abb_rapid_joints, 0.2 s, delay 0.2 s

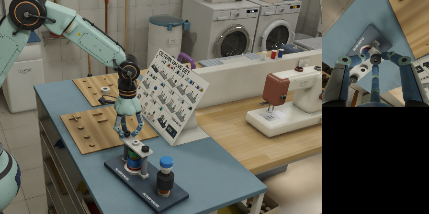R joints 14 20 102 2 52 -44, 463 -115 152, 0 0 -100, 88 48 0, 32, tips 0 -24 147, 21 12 147, -21 12 146. Torso joints 300. Base. Camera 73 -1218 902, 37 79 -48, 92 -39 6
MoveAbsJ [14.0,20.3,102.2,1.9,51.7,-43.8], vmax, fine, tool0;
g_MoveTo 31.9;
Set_thumb [0.0,-23.6,146.6];
Set_index [20.7,12.3,146.9];
Set_middle [-20.8,12.2,146.4];
Set_torso [300.4];
Set_base [0.0,0.0,0.0];

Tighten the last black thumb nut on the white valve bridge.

MoveAbsJ [13.9,20.2,102.4,2.0,51.5,-92.2], vmax, fine, tool0;
g_MoveTo 31.7;
Set_thumb [0.0,-23.7,146.6];
Set_index [20.6,12.2,146.9];
Set_middle [-20.2,11.7,146.3];
Set_base [0.0,0.2,0.0];
